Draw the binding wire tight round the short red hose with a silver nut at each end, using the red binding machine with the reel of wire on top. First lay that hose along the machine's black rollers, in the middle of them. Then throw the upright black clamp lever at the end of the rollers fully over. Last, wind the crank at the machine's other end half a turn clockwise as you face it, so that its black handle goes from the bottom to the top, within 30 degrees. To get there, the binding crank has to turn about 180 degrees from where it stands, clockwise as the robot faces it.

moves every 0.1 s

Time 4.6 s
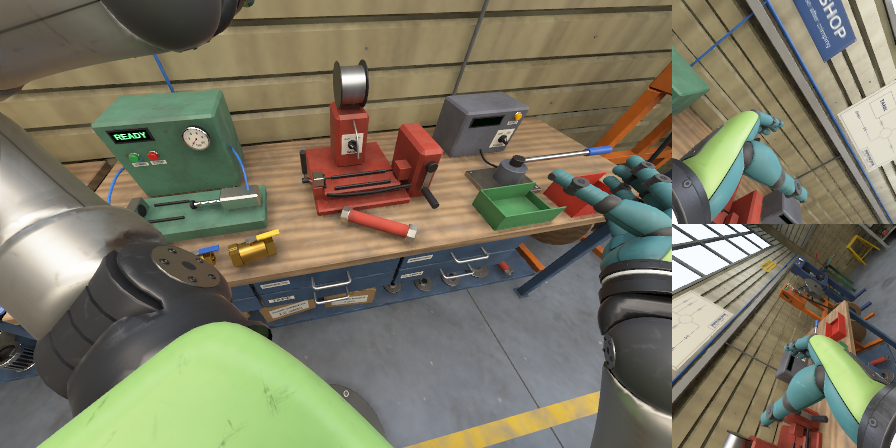C548 R584546314478486597597502522096t515488623i521606624m504606625r487607622l472604602e587623217 L489491357574488566567501425096t515512623i521394624m504394625r487393622l472396602e391521317

hold
L501501500
L503504502498502499500
L507509504494504499500
L511516505490507498500
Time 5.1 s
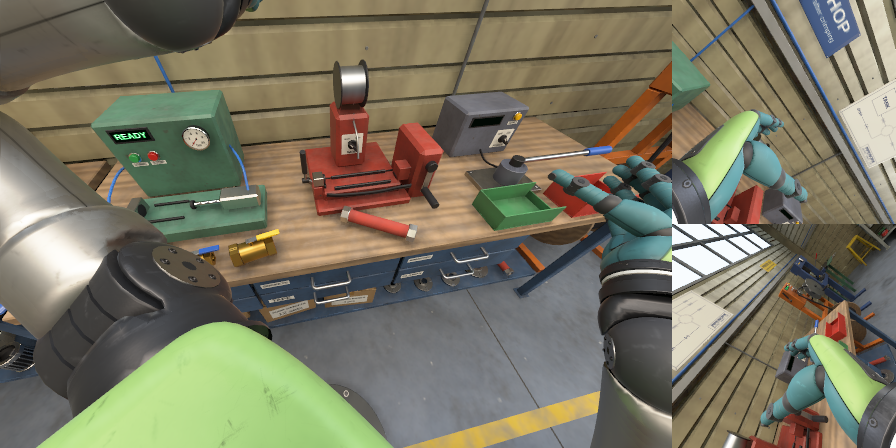C548 R584546314478486597597502522096t515488623i521606624m504606625r487607622l472604602e587623217 L491494358576490564564497423096t515512623i521394624m504394625r487393622l472396602e392522318

L516523505487510496500e501510507
L521529505483513494500e501512509
L525533503479515492500e503514511
L529537500475517490500e504518513
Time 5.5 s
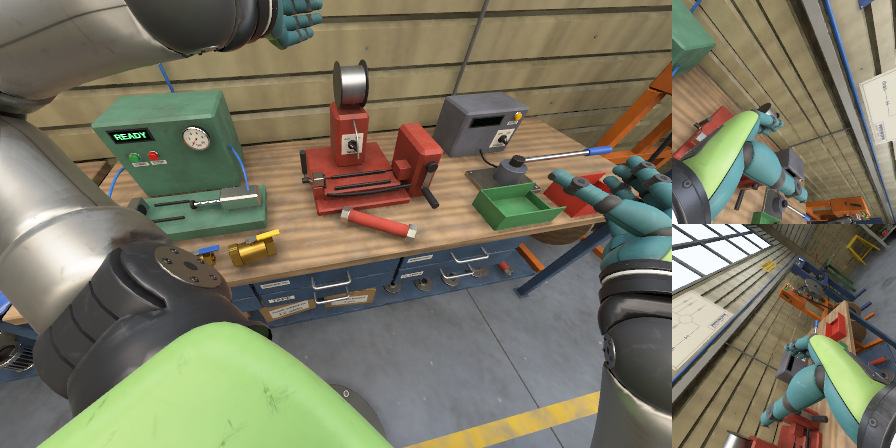C548 R584546314478486597597502522096t515488623i521606624m504606625r487607622l472604602e587623217 L500506359586497550548472417096t515512623i521394624m504394625r487393622l472396602e393527322

L531539495471519488500e504521514
L533539489467520485500e505524514
L534536483464520483500e506526515
L534531478459520480500e507529515
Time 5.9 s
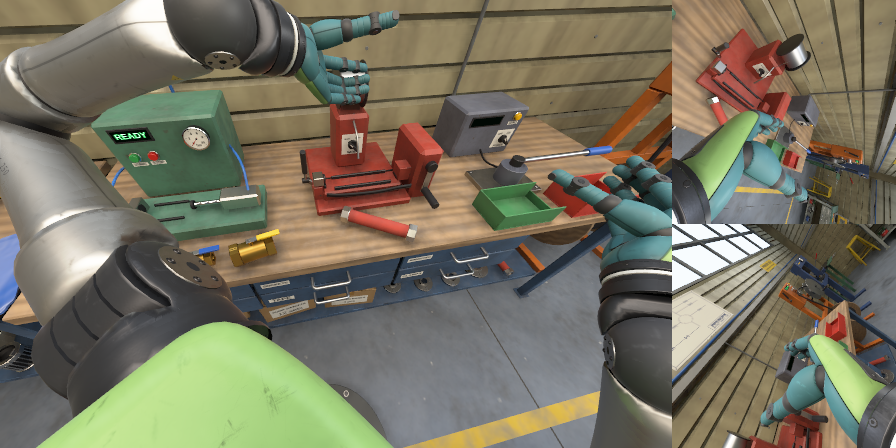C548 R584546314478486597597502522096t515488623i521606624m504606625r487607622l472604602e587623217 L515522354597494525512427433096t515512623i521394624m504394625r487393622l472396602e395536328

L531524476455518477500e507532514
L529516475451517474500
L525506478448515473500
L520498485444513472500e510538509
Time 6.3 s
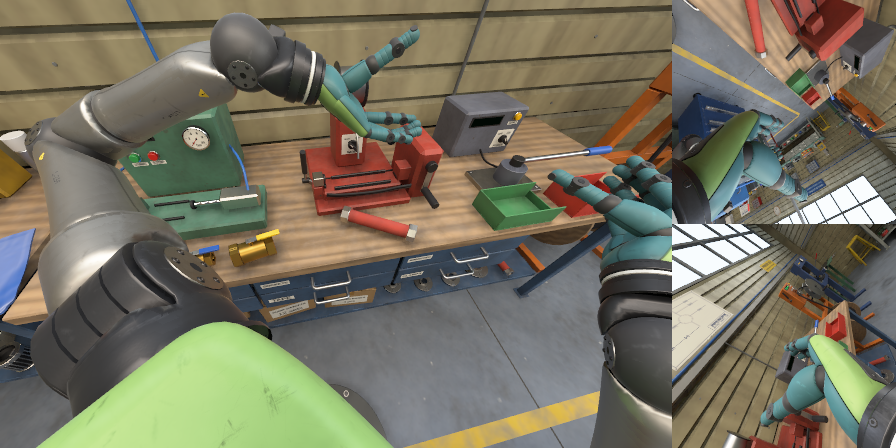C548 R584546314478486597597502522096t515488623i521606624m504606625r487607622l472604602e587623217 L528528344594469514468405501096t515512623i521394624m504394625r487393622l472396602e398551333

L515492495442510472500e510539507
L510490508439507472500e511542505
L506492522437505472500e512544502
L502499534437502474500e512543499
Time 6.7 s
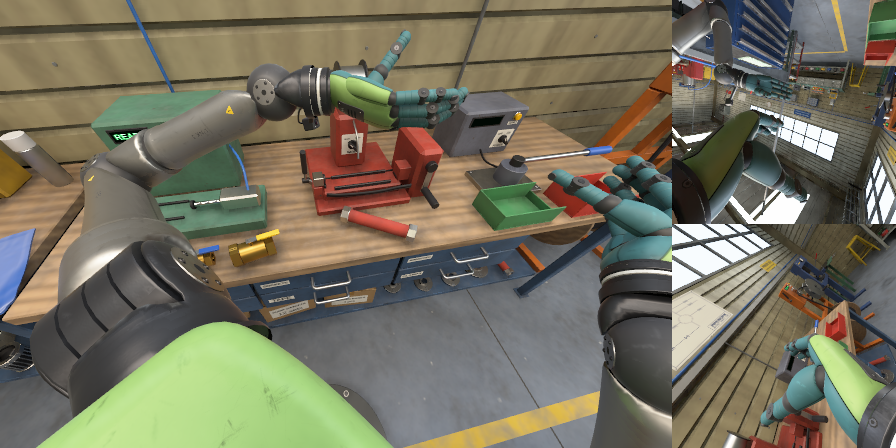C548 R584546314478486597597502522096t515488623i521606624m504606625r487607622l472604602e587623217 L532524348579455541441463572096t515512623i521394624m504394625r487393622l472396602e402567336

L499510544435499475500e512543496
L497524551436497478500
L497539553436495481500
L497553551437494483500
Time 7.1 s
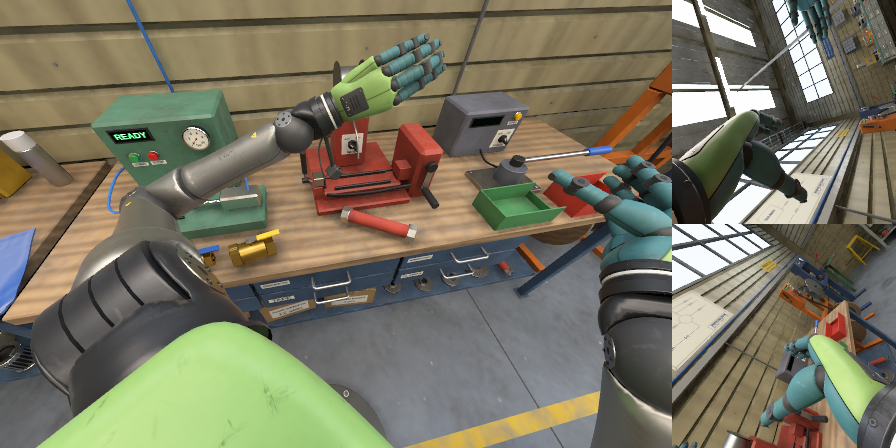C548 R584546314478486597597502522096t515488623i521606624m504606625r487607622l472604602e587623217 L530536371566490574442556559096t515512623i521394624m504394625r487393622l472396602e407585333

L498565543441493486500e512537487
L499574534443492488500e512536485
L500579522446492491500e510530485
L500579511450493494500e509526485
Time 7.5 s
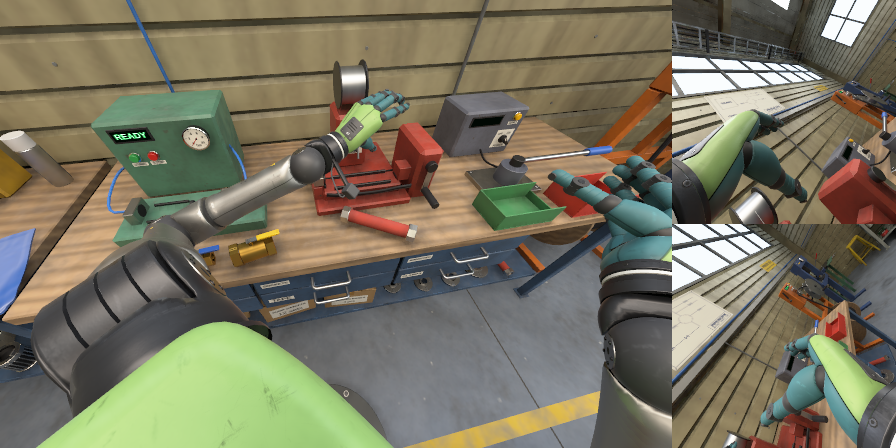C548 R584546314478486597597502522096t515488623i521606624m504606625r487607622l472604602e587623217 L529569386561542567455588486096t515512623i521394624m504394625r487393622l472396602e412600327

L501577501454494496500e508523486
L502571493459494498500e508520487
L502564486463494500500e508518488
L502554483468496500500e507515489
